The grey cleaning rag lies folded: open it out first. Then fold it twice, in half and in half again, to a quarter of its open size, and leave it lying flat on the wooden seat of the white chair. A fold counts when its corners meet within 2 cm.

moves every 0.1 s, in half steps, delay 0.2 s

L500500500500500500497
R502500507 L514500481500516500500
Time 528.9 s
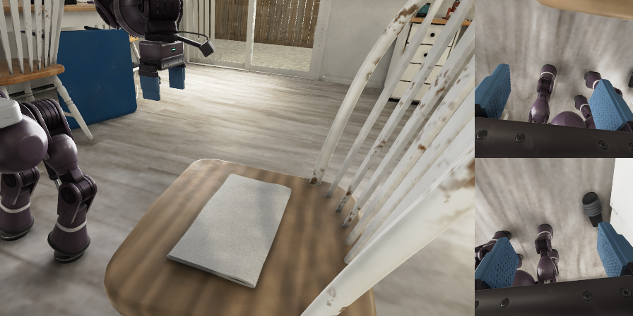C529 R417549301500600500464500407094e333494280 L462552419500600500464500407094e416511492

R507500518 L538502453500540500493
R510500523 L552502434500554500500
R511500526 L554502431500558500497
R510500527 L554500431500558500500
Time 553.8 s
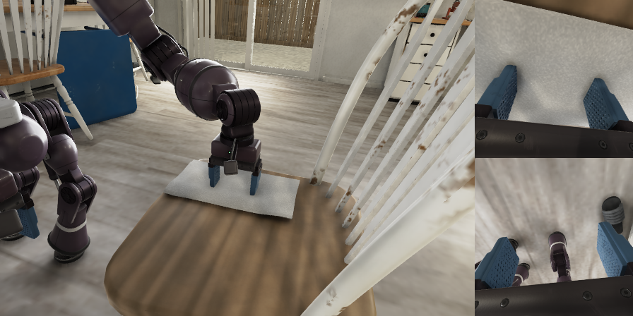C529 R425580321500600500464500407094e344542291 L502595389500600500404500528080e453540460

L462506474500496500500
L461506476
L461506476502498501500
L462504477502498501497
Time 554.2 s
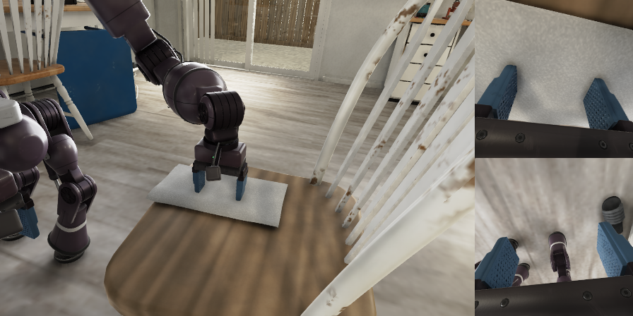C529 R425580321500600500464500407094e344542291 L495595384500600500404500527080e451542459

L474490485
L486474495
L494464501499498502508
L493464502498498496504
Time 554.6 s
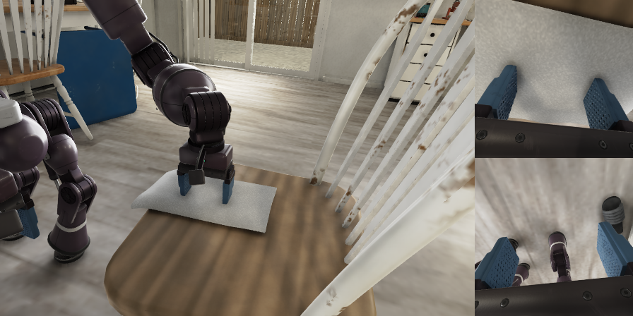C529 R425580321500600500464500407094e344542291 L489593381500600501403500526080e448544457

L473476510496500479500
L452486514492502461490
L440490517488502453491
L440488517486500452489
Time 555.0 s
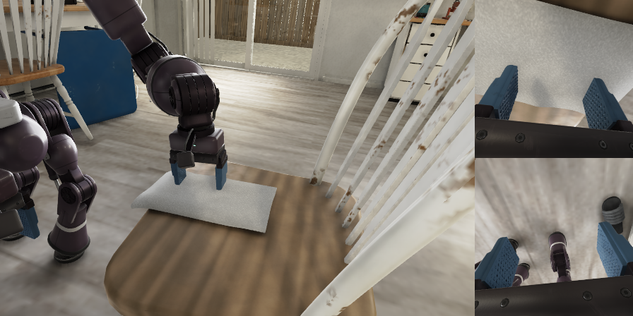C529 R425580321500600500464500407094e344542291 L483587382515599497404515525076e444545464

L438488516486500452500
L440488517488502453494
L440492517488502453500
L444498515487500450500
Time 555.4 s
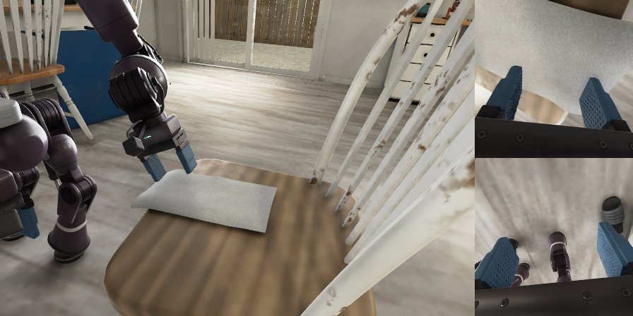C529 R425580321500600500464500407094e344542291 L470584386548586487417550523061e432549478

L452516514488500453500
L460530510488500459500
L476524505492500474500e489500512
L492508501497502490497e529490504
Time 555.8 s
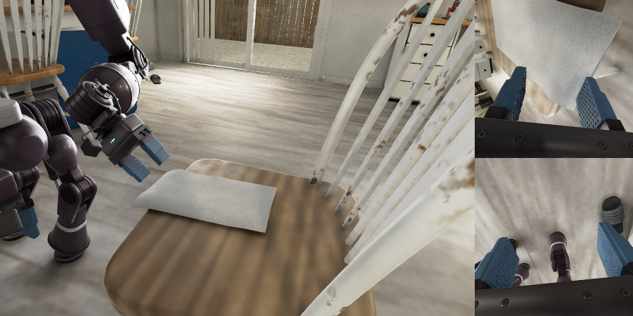C529 R425580321500600500464500407094e344542291 L459586389574564480439577517061e420550485

Le546486499
L496512502499500494500e527492498
L489530504496498482500e505500496
L486532505496500479500e498502496
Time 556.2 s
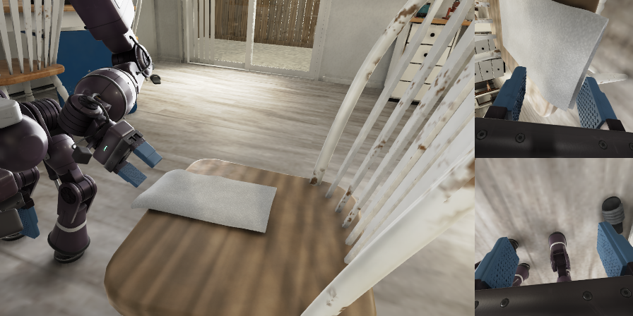C529 R425580321500600500464500407094e344542291 L457588390578558478444581516061e426548485

L492516501e500502497
Le501500498
L500500500500500500500
hold
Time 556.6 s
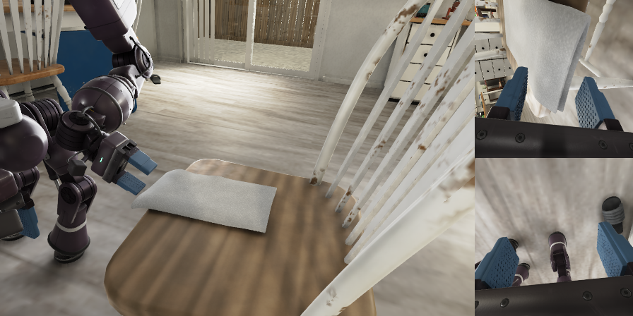C529 R425580321500600500464500407094e344542291 L456592390583551477452586514058e426549485

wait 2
L504512498496500489500
L510522497493498480503e506504485
L515522496492498477500e513504480
L523516492494498478500
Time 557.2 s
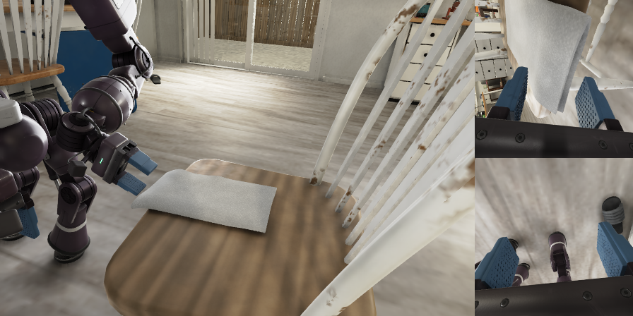C529 R425580321500600500464500407094e344542291 L456593390585547476454588513058e425549484

L522512494496500482500
L520508493496500485500
L512504497497500490500
hold
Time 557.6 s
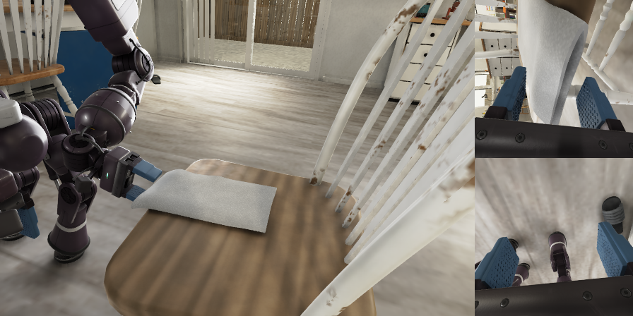C529 R425580321500600500464500407094e344542291 L460597389591532475469595508061e427550480

hold
L500500500500500500460
L502500501500500500460
L500500500500500500460
hold
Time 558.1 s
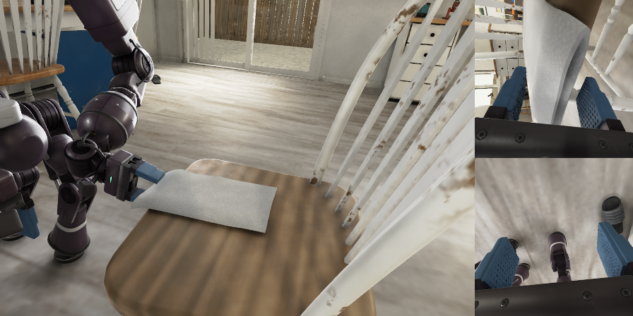C529 R425580321500600500464500407094e344542291 L462598388593528475473596507061e427550479

L500502500500500500460
L500502500500500500467
L500500500
hold
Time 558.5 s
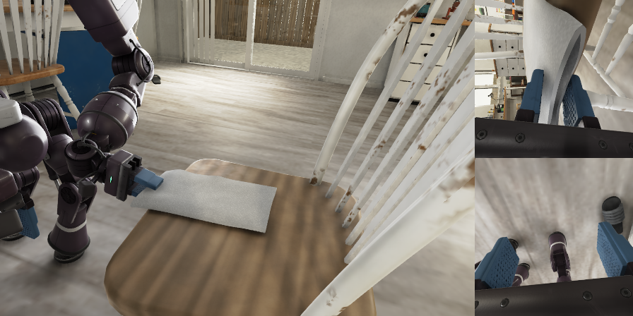C529 R425580321500600500464500407094e344542291 L462598388593528475473596507021e427550479

hold
hold
L503502500502500504500
L504490501504500511500
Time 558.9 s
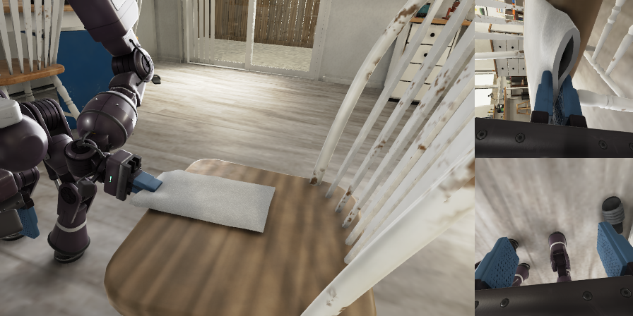C529 R425580321500600500464500407094e344542291 L462597388593527475474596507007e427550479

L507478500506500519500
L508470499506500525500
L510466497506500525500
L512466497506500525500e524488508
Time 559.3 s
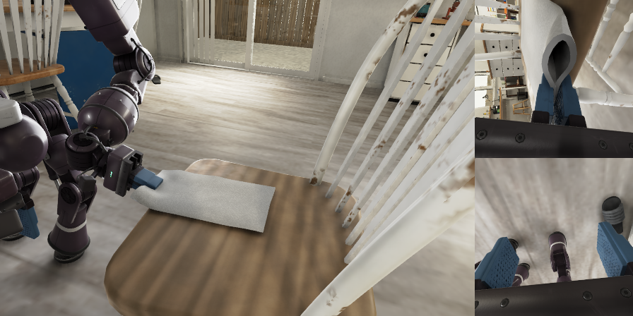C529 R425580321500600500464500407094e344542291 L462595388590535476466594509006e428549481

L512470497508500523500e526488502
L507482498504500515500
L503492500501500506500
L500500500
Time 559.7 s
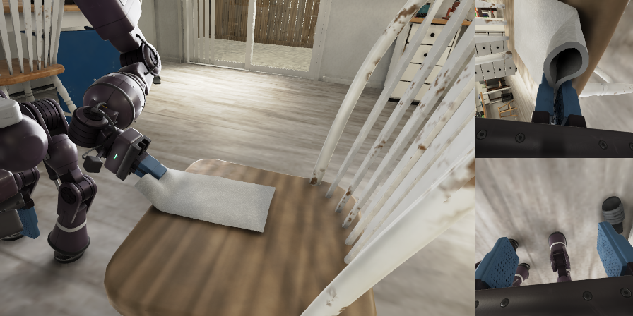C529 R425580321500600500464500407094e344542291 L465588388582552478449585514006e433547483

hold
hold
L512484497504500515500
L522468494509500532500
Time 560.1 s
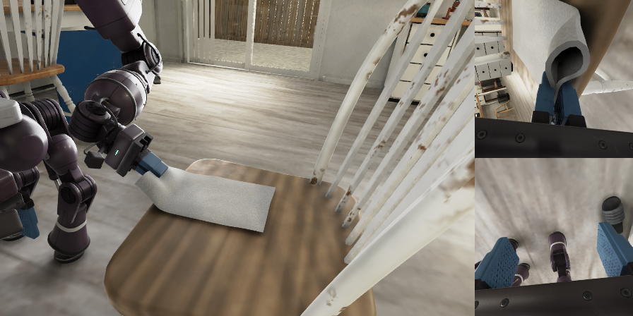C529 R425580321500600500464500407094e344542291 L465587388581554478448584514006e433547483

L529462492510500537500
L530468490510500537500
L536470489510500537500
L537472490511500536500e549480474
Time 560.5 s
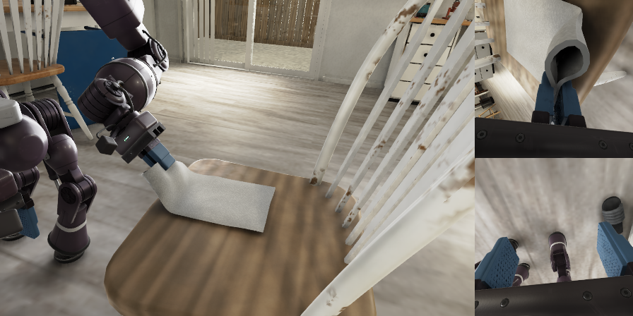C529 R425580321500600500464500407094e344542291 L470581386568571482431570518006e438545482

L540476490511500536500
L543480490510500537500
L541484488510500537500
L542486487510500537500
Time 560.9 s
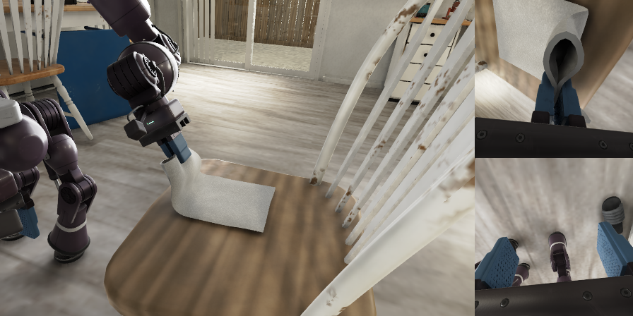C529 R425580321500600500464500407094e344542291 L478575384546588488415547523006e448541477

L545492486510500537500
L550496487510500537500
L550502487510500537500
L550508487508500536500
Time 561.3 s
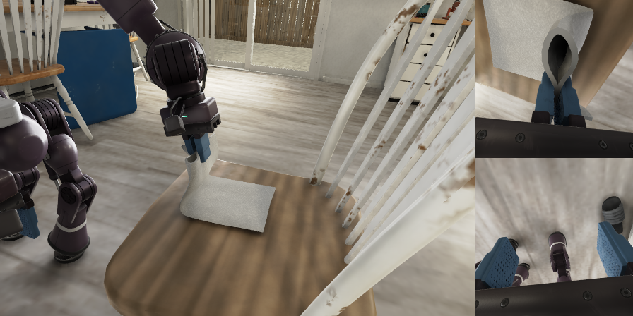C529 R425580321500600500464500407094e344542291 L488573381520598495405520526006e456537468

L552516487509500534500
L555524483511500536500
L551536486509498534500
L544546488507498530500
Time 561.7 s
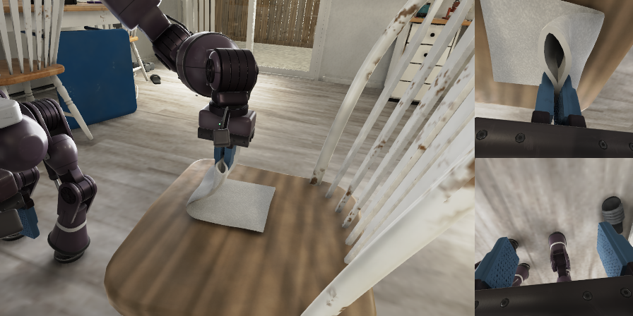C529 R425580321500600500464500407094e344542291 L501576378489599503404488526005e465531452

L534552491504500521500
L525550494504500511500
L514546498502500507500
L506536499502500504510
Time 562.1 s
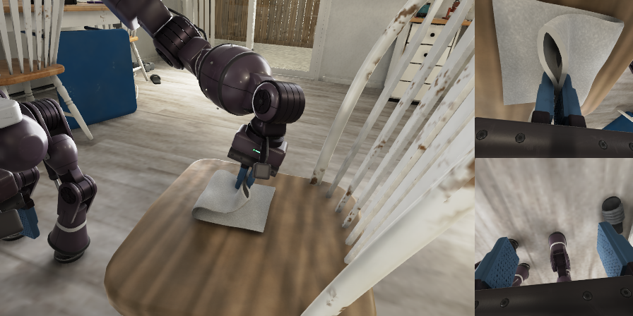C529 R425580321500600500464500407094e344542291 L508586376473596507407472525006e468527441

L503522500502500501508
hold
hold
hold
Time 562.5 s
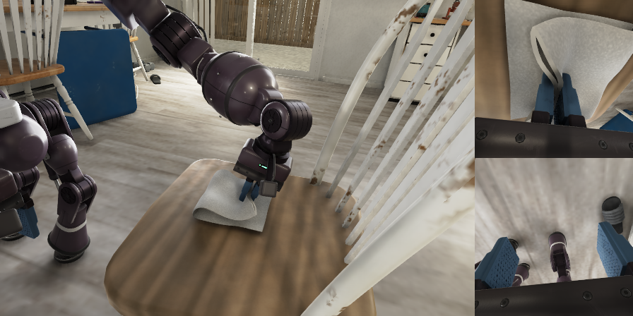C529 R425580321500600500464500407094e344542291 L510591375470595508408469524006e468525434

hold
L500498500
hold
hold
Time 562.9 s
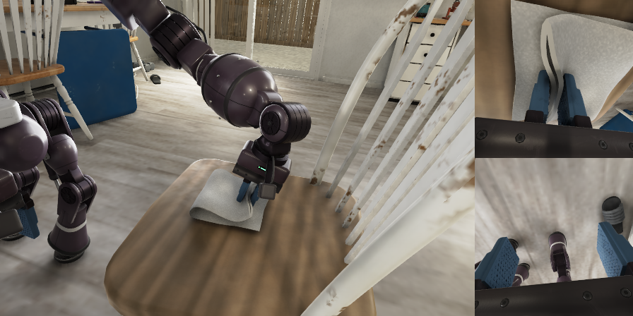C529 R425580321500600500464500407094e344542291 L510592375470595508408469524014e468525434

hold
L515492496500500500515
L528482493500500500520
L523466492
L510458497500500500527
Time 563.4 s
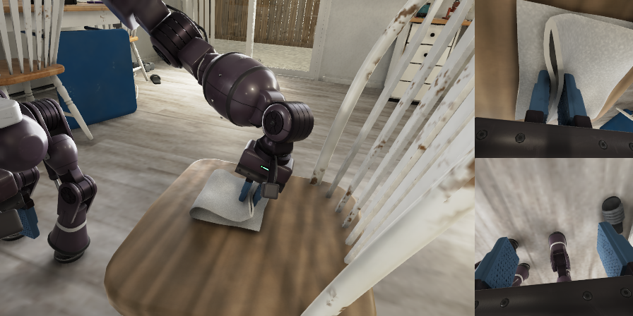C529 R425580321500600500464500407094e344542291 L512591375470595508408469524014e469524433

L502448504
L493444510498500499523
L474452525498500493500
L457466540497500488509
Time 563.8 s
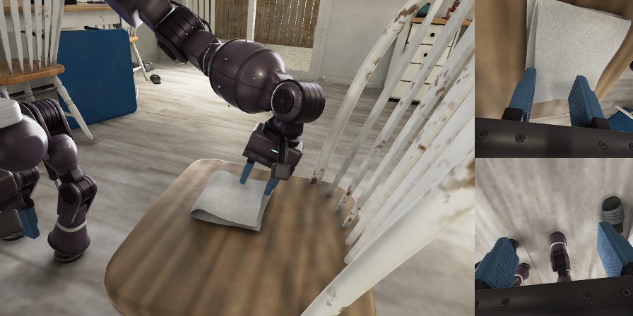C529 R425580321500600500464500407094e344542291 L514581375471595508408469524047e471522434

L447476550498500486500
L444476551498500486511
L443476553495500486500
L445478554495500486510e476512589
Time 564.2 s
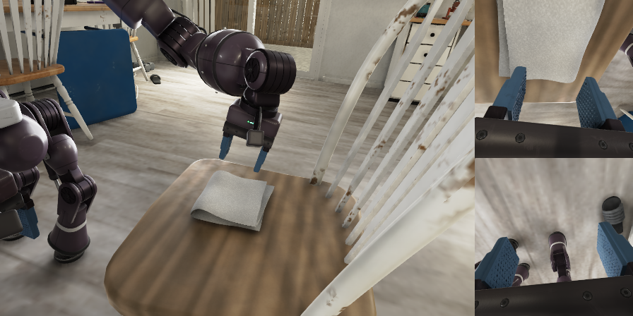C529 R425580321500600500464500407094e344542291 L505573383480598506405479525067e468528451

L443478553496500485500e489492592
L440476553496502485511e487488590
L438476556496502485500e478494583
L443478553497500488500
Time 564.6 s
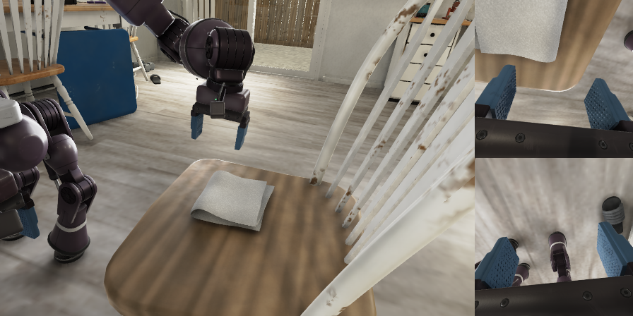C529 R425580321500600500464500407094e344542291 L491567396493600502404493526094e463529476

L465486534499500492500
L489496512500500497500
hold
hold
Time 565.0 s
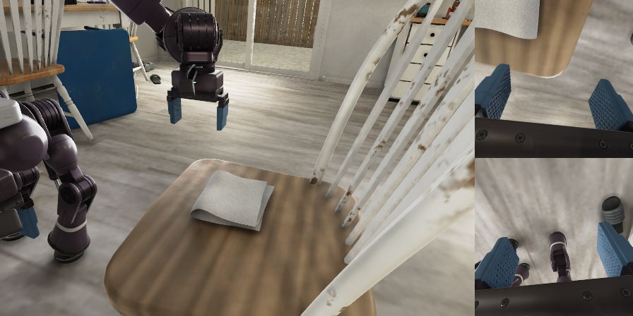C529 R425580321500600500464500407094e344542291 L483563403500600500403500526093e459529486

L527518488502500501489
L555538473500500503477
L566544469
L564542471500500503466
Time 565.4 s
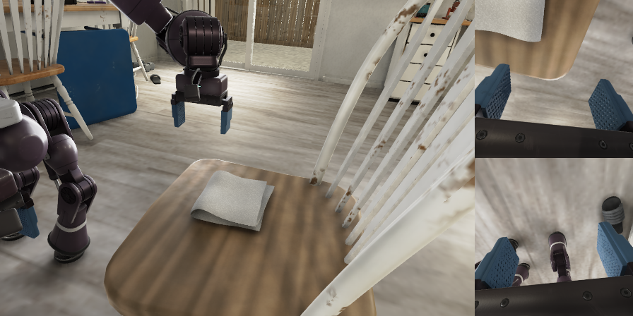C529 R425580321500600500464500407094e344542291 L489568401499600501403499526093e461529482

L566542469
L566544469500500503482
L564542471
L566542469499500502489
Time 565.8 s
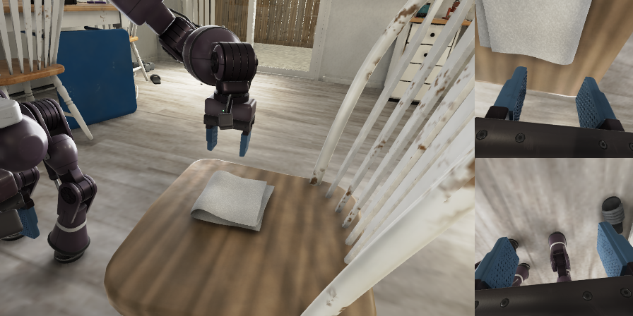C529 R425580321500600500464500407094e344542291 L501576395497600501403497526053e464529474

L566542469500500503500
L562540471
L538524483
L512508494
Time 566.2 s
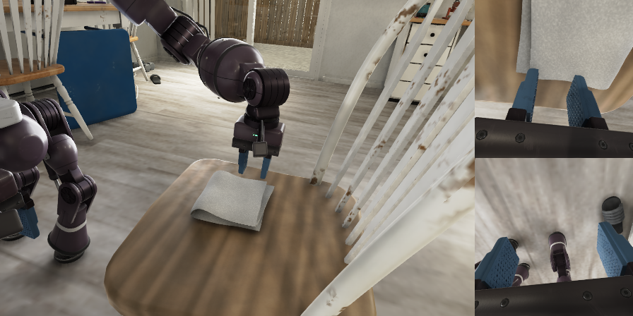C529 R425580321500600500464500407094e344542291 L515585388494600502404494526036e468527460

hold
hold
L500518500
L502532501
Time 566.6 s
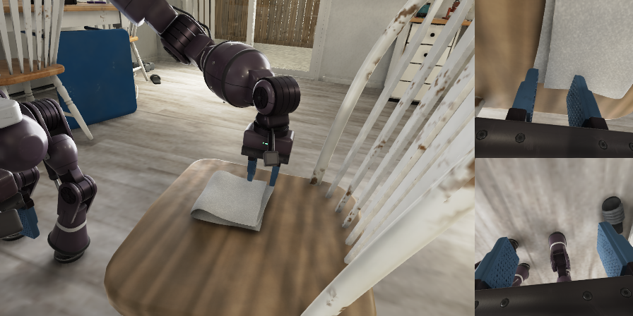C529 R425580321500600500464500407094e344542291 L519587387495600502404494526036e470526454

L500534500
L500524500
L500512500
hold
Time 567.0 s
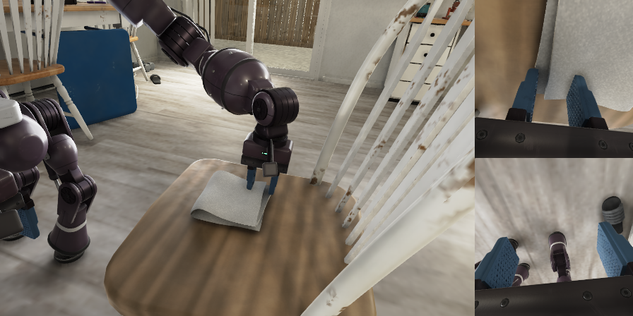C529 R425580321500600500464500407094e344542291 L519593387495600502404494526036e469527453

hold
L494504501500500500490
L490504503500500500490
L484506505500500503490
L482506507
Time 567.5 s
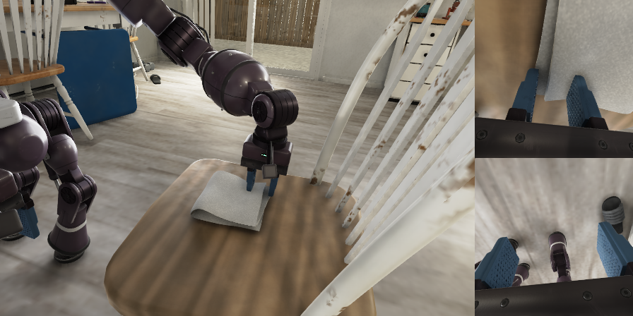C529 R425580321500600500464500407094e344542291 L518593387495600501404495526036e468528452

L488506506
L496506502502500501490
L499506502502500501490
L499506502500500500491
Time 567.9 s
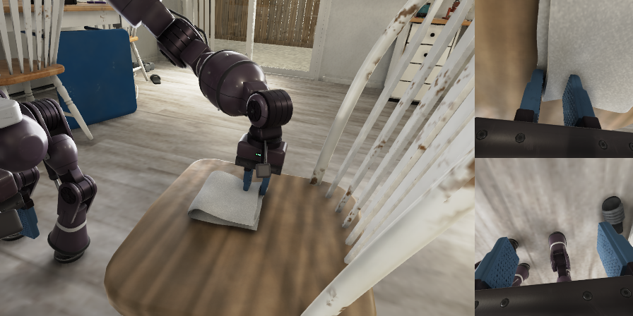C529 R425580321500600500464500407094e344542291 L515594388493600501404493526021e467529454

L499506502500500500491
L499508502502500501493
L499508502502500501494
L499508502
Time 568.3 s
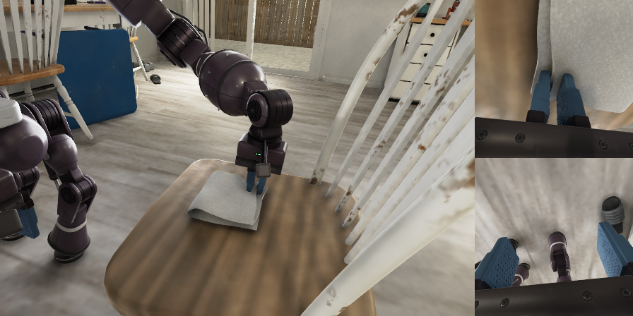C529 R425580321500600500464500407094e344542291 L516593388493600501404493526012e467529454

L499504502500500503500
L502498501502500507500
L504496501504500508500
L504492501502500507500
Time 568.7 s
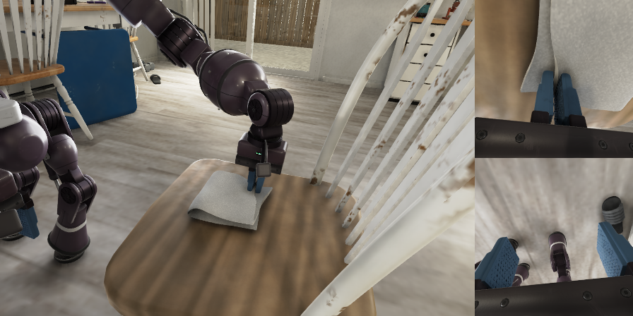C529 R424580321500600500464500407094e344542291 L515593388492600502404491526005e468529454

hold
hold
L500500500502500501500
hold
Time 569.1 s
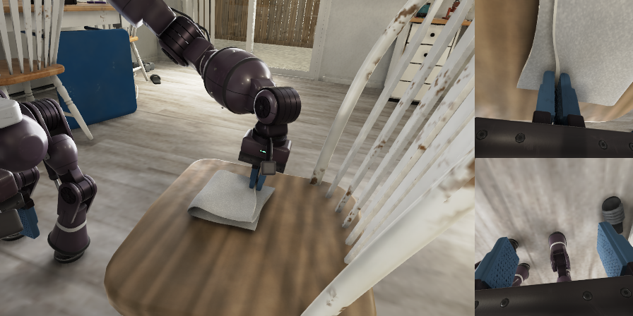C529 R425580321500600500464500407094e344542291 L516591388487599503404486526004e469527452

hold
L500502500
hold
L504502498
L509502494
L514502491
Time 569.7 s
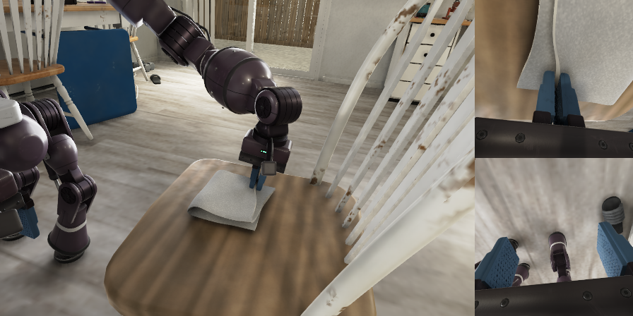C529 R425580321500600500464500407094e344542291 L516591388486599504404486526004e469527452

L517502488
L516502489
L514504491
L513502492
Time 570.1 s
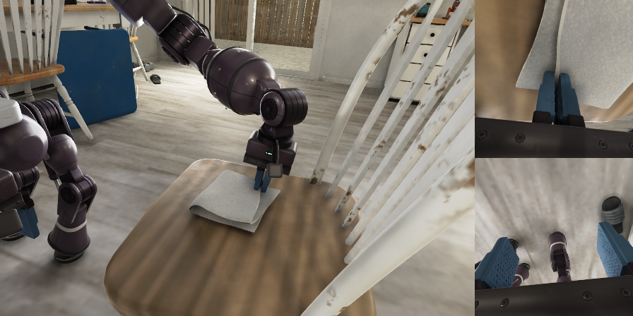C529 R425580321500600500464500407094e344542291 L519591386486599504405486526004e470526448

hold
hold
hold
L503490500500506497500
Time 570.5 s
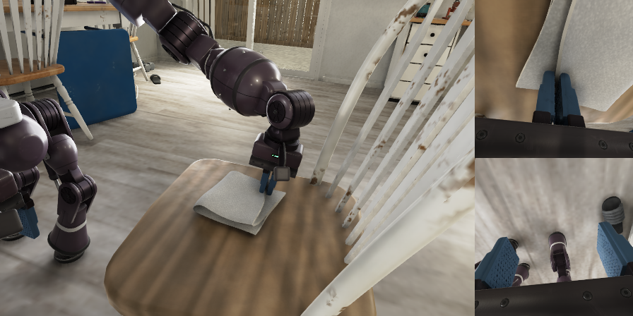C529 R425580321500600500464500407094e344542291 L521592384486599504405485526004e471524445

L504478498498512496500
L507474498496516495500
L509478494498518493500
L515490494498518493500
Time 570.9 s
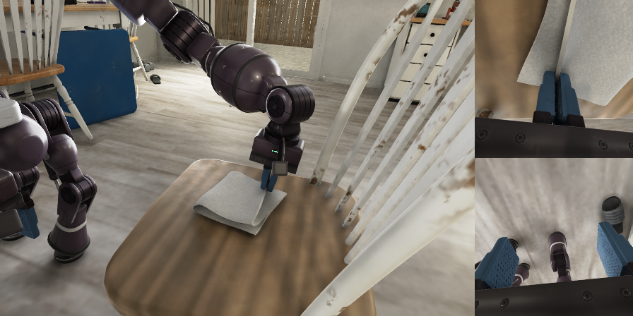C529 R425580321500600500464500407094e344542291 L522588384488599504406488532004e471524446

L517498490498518496500
L512502494500512497500
hold
hold
